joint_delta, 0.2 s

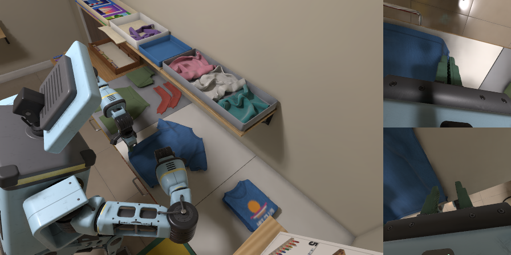R joints 111 48 -101 118 79 -76 -95, 432 -196 845, 2 4 -100, -23 -97 -4, 34. L joints 116 27 -112 117 84 -68 -90, 385 82 826, -5 -5 -100, 0 100 -5, 3. Torso joints 416. Base. Camera 164 -658 1831, 44 49 -75, 77 -64 3

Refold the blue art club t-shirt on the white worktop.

R505497506459502503488500 L512459498478523480514498
